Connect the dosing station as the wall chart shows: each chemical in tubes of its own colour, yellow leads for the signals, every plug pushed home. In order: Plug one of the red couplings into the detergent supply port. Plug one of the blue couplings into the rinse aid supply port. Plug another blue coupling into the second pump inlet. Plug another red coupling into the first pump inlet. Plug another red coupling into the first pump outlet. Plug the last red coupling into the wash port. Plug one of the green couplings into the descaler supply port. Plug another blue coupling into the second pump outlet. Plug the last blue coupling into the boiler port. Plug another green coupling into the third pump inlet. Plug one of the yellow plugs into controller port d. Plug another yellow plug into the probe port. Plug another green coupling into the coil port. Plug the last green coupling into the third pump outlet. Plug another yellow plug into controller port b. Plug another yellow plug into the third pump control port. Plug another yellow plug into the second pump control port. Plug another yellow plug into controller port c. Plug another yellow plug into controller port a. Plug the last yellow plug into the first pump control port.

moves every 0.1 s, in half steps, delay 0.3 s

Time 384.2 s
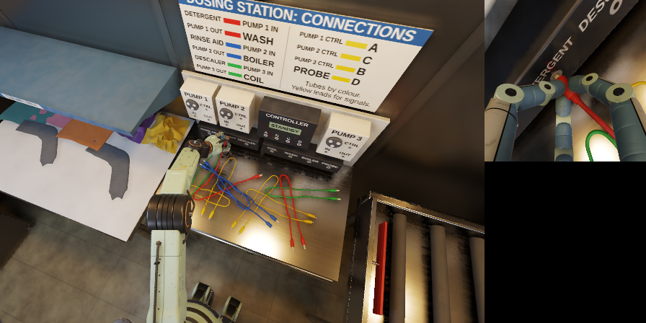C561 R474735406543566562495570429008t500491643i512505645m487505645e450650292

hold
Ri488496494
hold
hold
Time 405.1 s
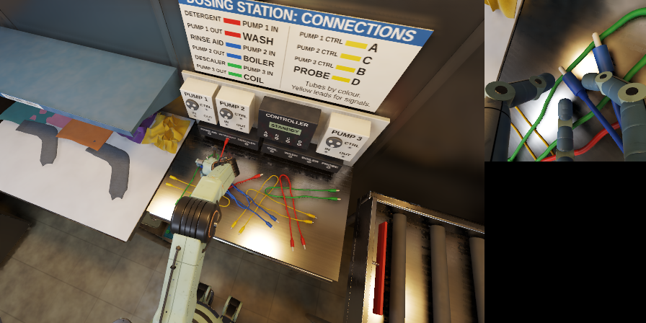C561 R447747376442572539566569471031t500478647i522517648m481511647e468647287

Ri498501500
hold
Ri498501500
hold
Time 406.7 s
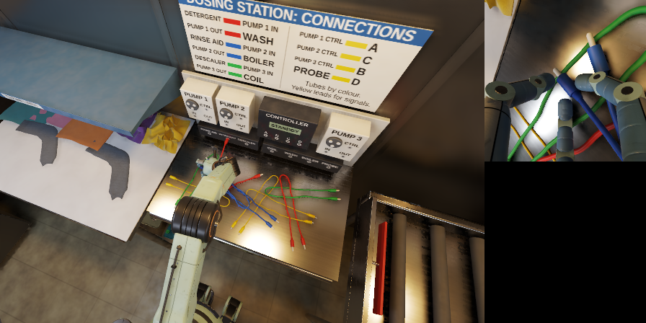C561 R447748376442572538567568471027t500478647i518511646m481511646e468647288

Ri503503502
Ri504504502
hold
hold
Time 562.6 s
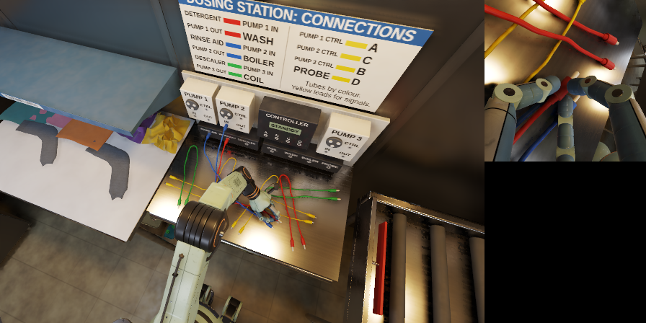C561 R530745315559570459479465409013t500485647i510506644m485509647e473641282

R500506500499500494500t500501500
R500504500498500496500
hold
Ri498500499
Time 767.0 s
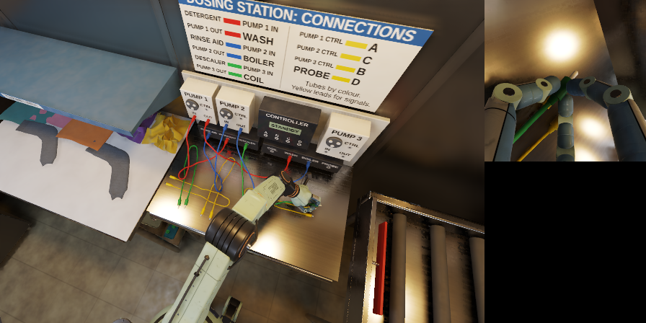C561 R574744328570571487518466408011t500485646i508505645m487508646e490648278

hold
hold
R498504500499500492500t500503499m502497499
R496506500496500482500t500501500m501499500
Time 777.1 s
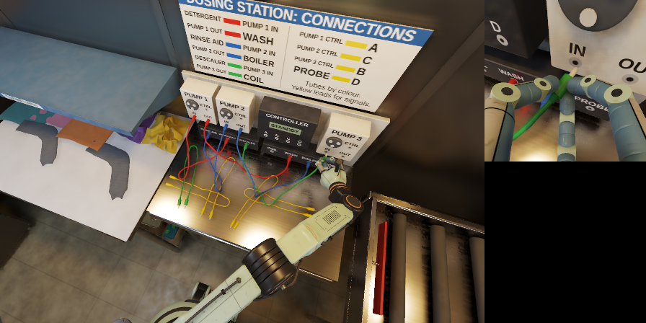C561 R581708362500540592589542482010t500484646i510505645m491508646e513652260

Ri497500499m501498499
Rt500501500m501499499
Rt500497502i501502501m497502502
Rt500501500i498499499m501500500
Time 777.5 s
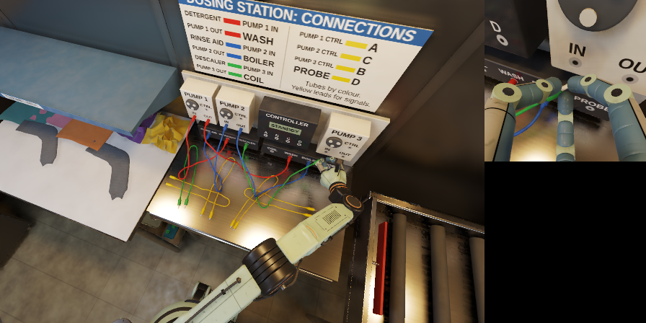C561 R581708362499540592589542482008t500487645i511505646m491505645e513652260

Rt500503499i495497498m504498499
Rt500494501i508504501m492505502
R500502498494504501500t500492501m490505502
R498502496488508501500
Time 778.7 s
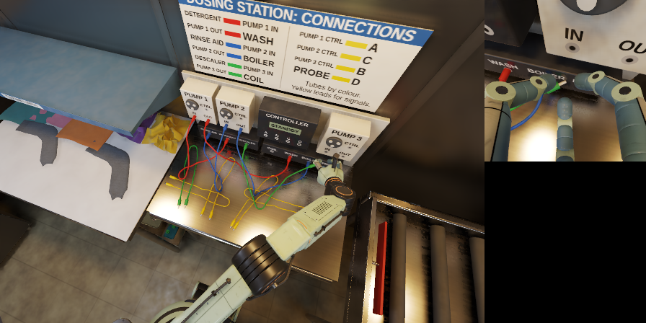C561 R581710359512559580583537459025t500480646i518510647m482510647e507644261

R490520497489532489500
R490522499495532488500
R492528501505530484500
R492532501512528481500
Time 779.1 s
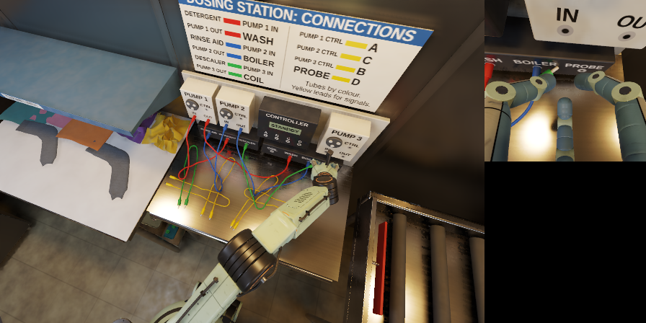C561 R580713357531568566574527438025t500480646i518510647m482510647e499639263

R490536503514524479500
R492536505516522477500
R496536506522516480500
R497532510525508484500
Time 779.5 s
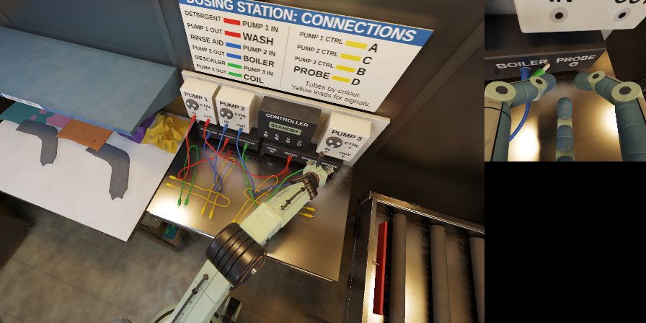C561 R579719358552562558560522423025t500480646i518510647m482510647e494637266

R497526512529500488500
R497522512531494493500
R499514512526492496500
R501514510520492498500
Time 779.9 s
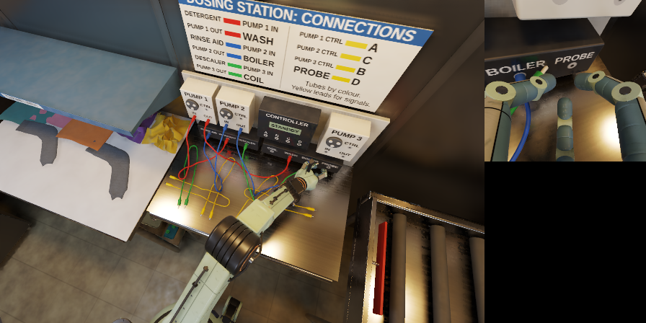C561 R578725359567544560554526420025t500480646i518510647m482510647e493641271

R501514514512494499500
R498514518506496499500
R499508512
R500502504
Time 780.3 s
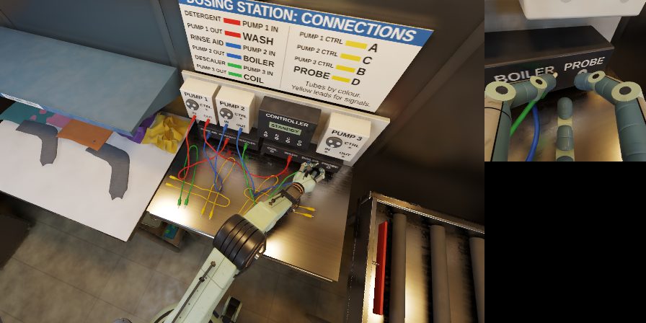C561 R577729362565529570559538429025t500480646i518510647m482510647e496647274

hold
hold
R499506506500498500500
R497510512
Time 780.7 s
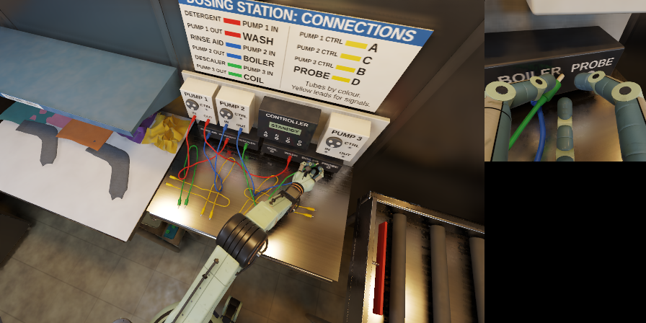C561 R577730365564527572561540431025t500480646i518510647m482510647e497650275

R495512514
R495512514
R495510512
R495506510500498500500
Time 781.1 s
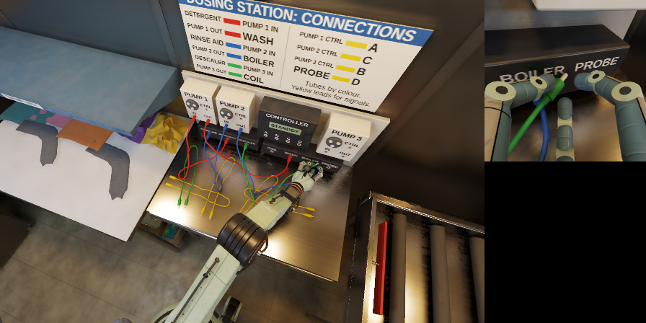C561 R577732367563527572561540432025t500480646i518510647m482510647e497651276

R497504506
R500504504
hold
R500502502
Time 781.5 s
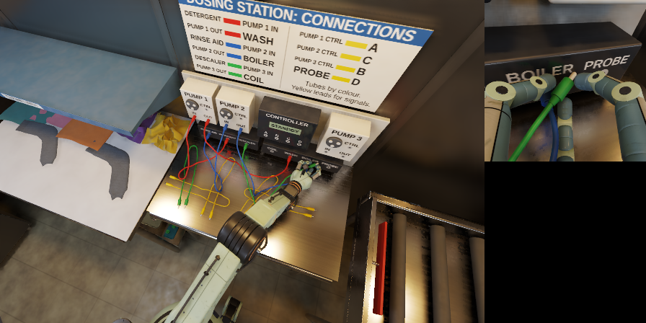C561 R576734369563527573562540432025t500480646i518510647m482510647e497654277

hold
hold
Rt500505500i495498500m505498500
hold
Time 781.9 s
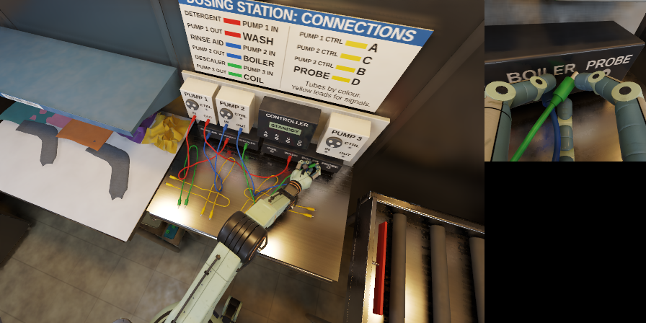C561 R576734370563527573562540432025t500480646i518510647m482510647e497654278

Ri495498500m505498500
Ri497498499m503498499
Rt500505498i493496496m507496496
Rt500507497i491495495m510494495
hold
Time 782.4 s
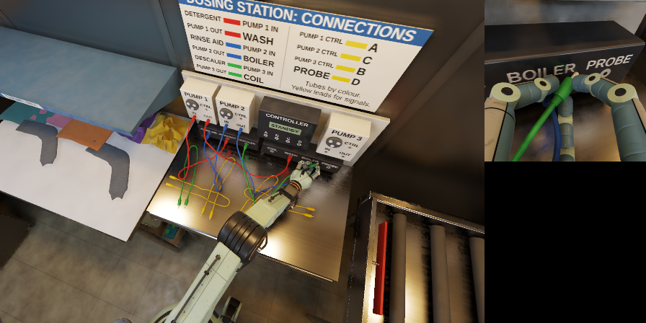C561 R576734370563527573562540432016t500484646i514508647m486508647e497654278

hold
R502500500m508495496
hold
hold
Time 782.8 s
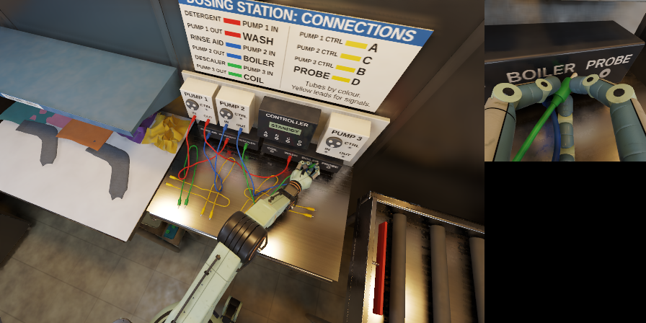C561 R576734369563527573562540432012t500485646i512507646m487507646e497654278

hold
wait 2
R506498495
R511496487498502502500
R514496475498504502500
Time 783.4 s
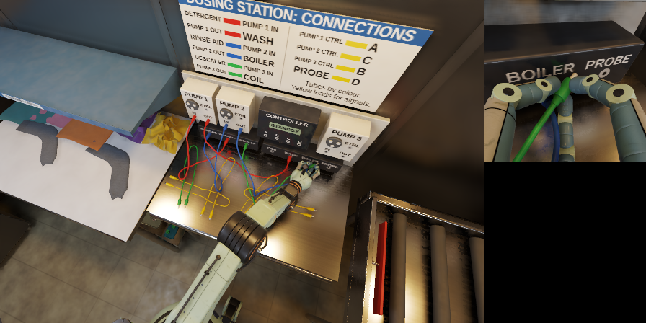C561 R576734369563527573562540432012t500485646i512507646m487507646e497654278

R517496465498506500500
R516496455492512495500
R514496449487520489500
R509498445481524486500
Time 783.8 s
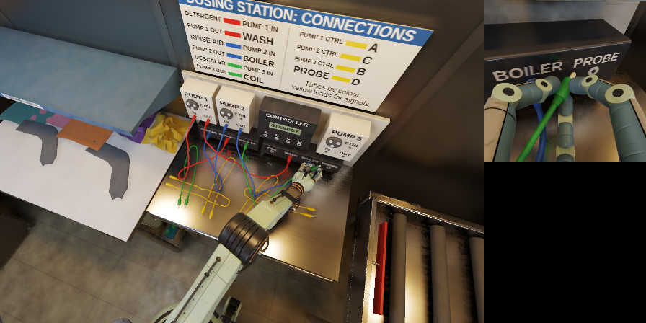C561 R578734365564528571560539430012t500485646i511506645m487507646e498653276

R503498444477524486500
R497498446475524488500
R493502445473524490500
R486504447471522491500
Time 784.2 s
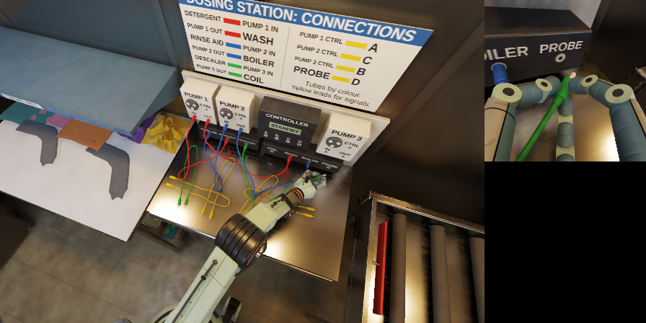C561 R581733354576529558552527419012t500485646i511506645m488507646e497649274

R485506446468522493500
R484508448468522495500
R482512450468522499500
R480514454468520501500
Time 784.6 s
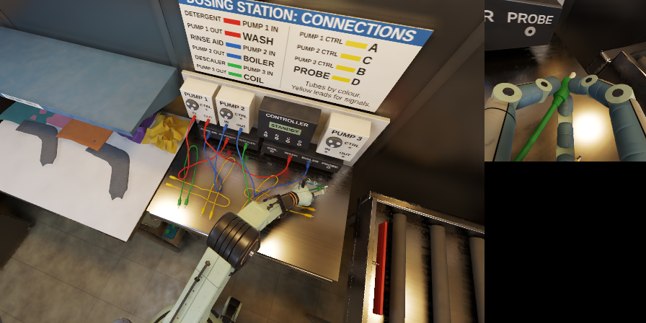C561 R580733341586533539540506408011t500485646i511506645m488507646e492645274

R479516458468518503500
R479518460467518507500i495497498m508494496
R479520464467518511500
R480522470471518512500
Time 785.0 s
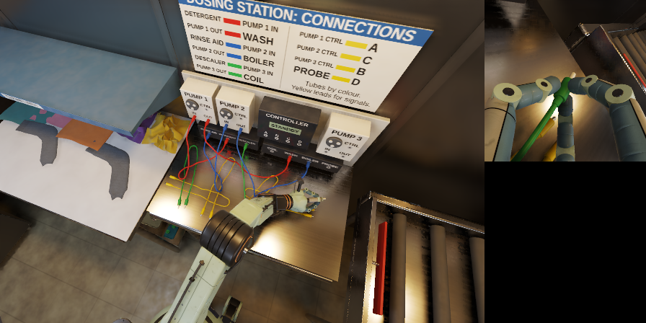C561 R576736330590539517526483405011t500485646i510506645m488507646e488642275

R482522476473516512500
R483520483477512514500
R487520489483510513500
R493520491489506509500
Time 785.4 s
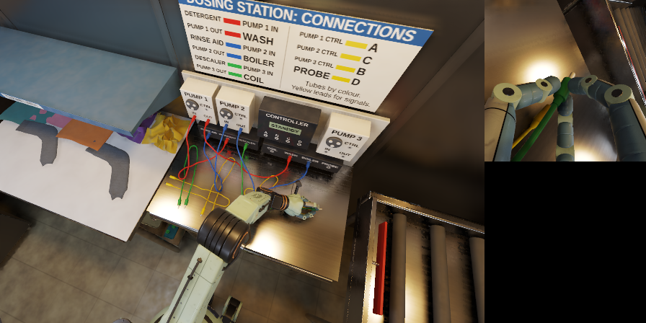C561 R571741321588548496516463408011t500485646i510506645m488507646e486643277

R497520492494502503500
R499512494
hold
hold
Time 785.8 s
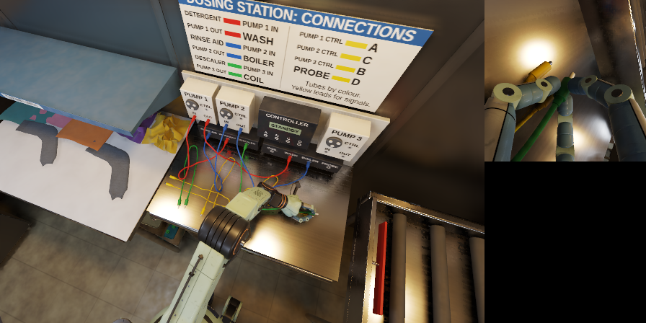C561 R569745319583553485514454412011t500485646i510506645m488507646e486646279

hold
hold
Rm507493495
hold
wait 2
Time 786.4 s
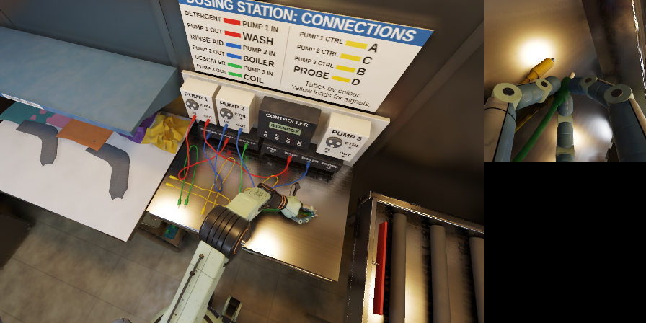C561 R569746318583553485514453413011t500485646i510506645m488507646e487647280

hold
hold
hold
hold
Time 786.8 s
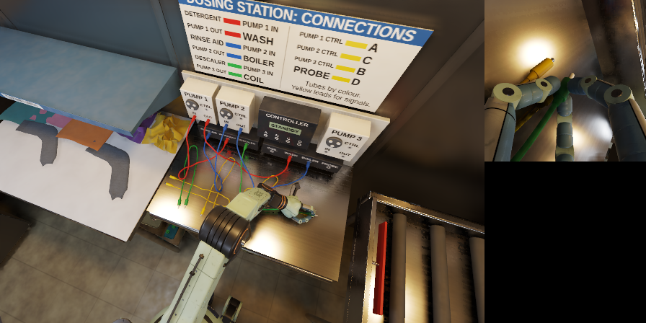C561 R569746318583553485514453413011t500485646i510506645m487506646e487647280

hold
hold
hold
hold
Ri497498498
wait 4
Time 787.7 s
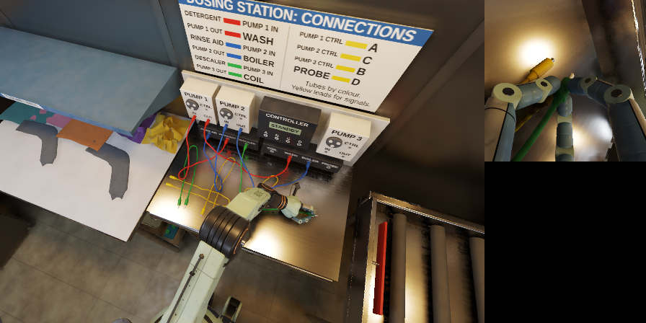C561 R569746318583553485514453413011t500485646i510506645m487506646e487647280

hold
hold
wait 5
Rt499507497i498498499m508495496
hold
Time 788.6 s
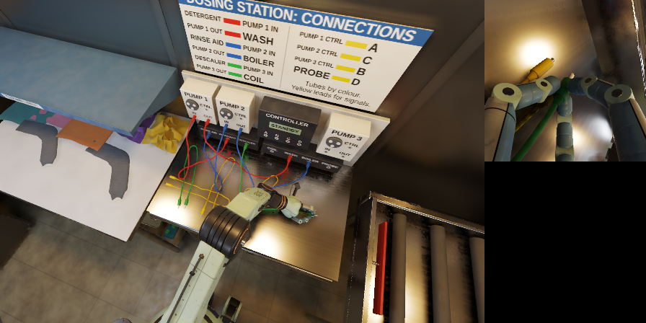C561 R569746318583553485514453413011t500485646i510506645m487506646e487647280

hold
hold
hold
hold
hold
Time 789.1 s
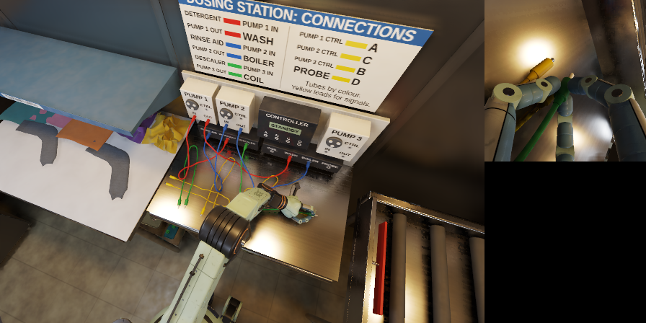C561 R569746318583553485514453413011t500485646i510506645m488507646e487647280

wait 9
Rt499507497m508493496
hold
hold
hold
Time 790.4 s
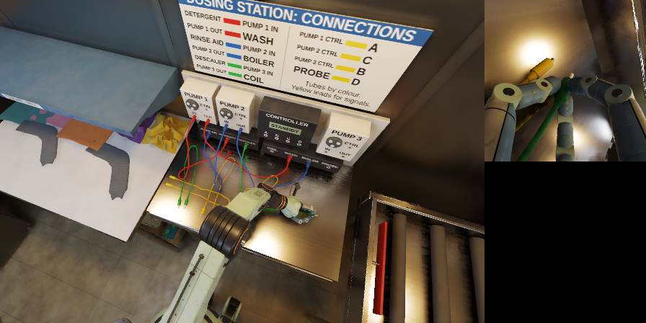C561 R569746318583553485514453413011t500486646i511506645m488507646e487647280

hold
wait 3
R498502498498500498500t500504498i498499499m504495497
R498504498499500494500t500501500i499500500m501499500
R498504498497500490500t500499500i501500500m499500500
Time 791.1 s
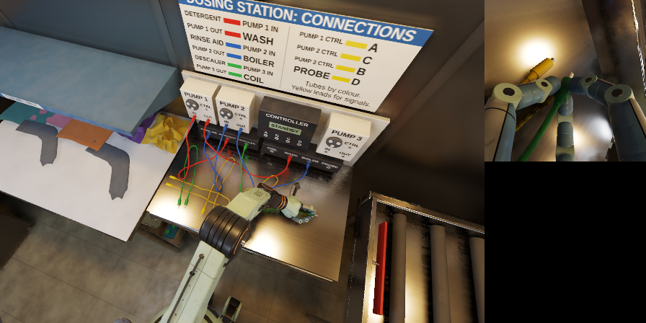C561 R569746318583553485514453413011t500485646i511506645m488507646e487647280

R498504500497500490500
R498504500499500490500
R498504500499500490500
R498504500497500492500
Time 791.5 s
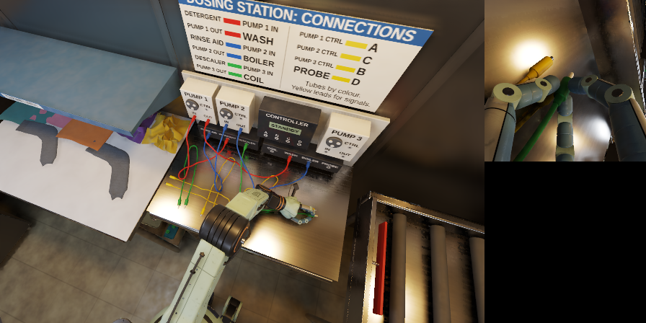C561 R569747318586548484511451414013t500484647i511506645m486507647e486648281

R500502500499500494500
R500502500500500496500m501500500
Rt500501500
Rt500501499m502500499
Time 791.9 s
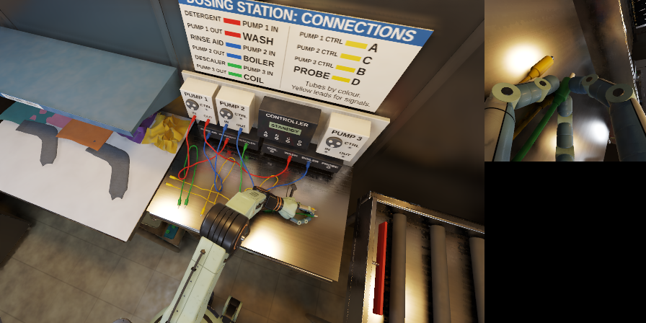C561 R568747318589542483508449414014t500484646i512506645m486507647e486651283

Ri499500500
Rt500501500i501502501
Rt500503499i497499499m504497498
Rt500506498i493496497m508495496
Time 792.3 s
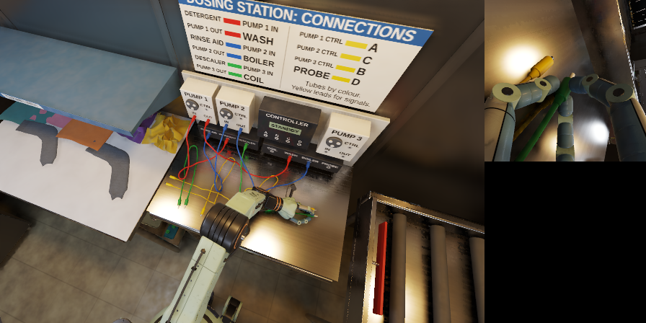C561 R568747318590541484508449414014t500484646i512506646m487508647e486652283

Ri493495496
R500502500
hold
Ri494497497
